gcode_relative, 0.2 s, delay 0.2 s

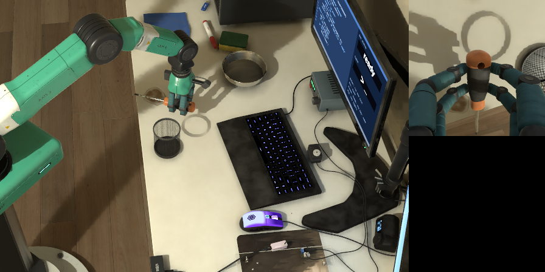R 245 589 800, 0 0 -100, 34 -94 0, 25, tips 18 -18 146, 18 22 146, -18 20 146, -18 -20 146. Camera 1104 -513 2404, -36 51 -78, 80 60 3

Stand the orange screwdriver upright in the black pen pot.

G91 G1 X8.1 Y-8.0 Z29.8 A7.0 B0.1 C2.6 S9.8
